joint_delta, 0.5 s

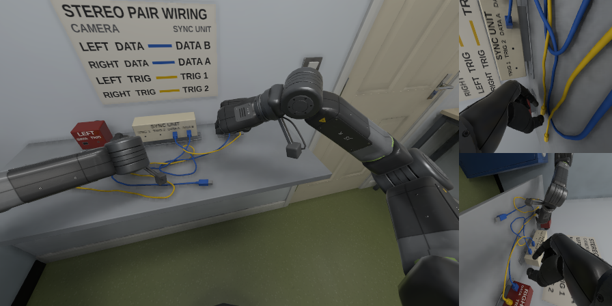R joints 82 49 -51 117 -103 66 139, 515 -123 132, 71 0 -71, 0 100 0, 10, tips 15 29 124, 15 65 125, 6 44 74, -10 40 66, -22 39 60. L joints 95 35 -93 106 28 -96 31, 584 223 24, 25 76 -60, -95 32 1, 10, tips 15 -29 125, 15 -65 125, 6 -44 74, -10 -40 66, -21 -40 60. Torso joints 229. Base. Camera 129 -22 395, 73 -20 -66, -24 -97 2

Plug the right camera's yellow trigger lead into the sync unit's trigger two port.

R500499500499500500500499t500500500i500500500m500500500r500500500l500500500 L485500493494484507509501t500499500i499500500m500500499r500500500l500500500 B500500500
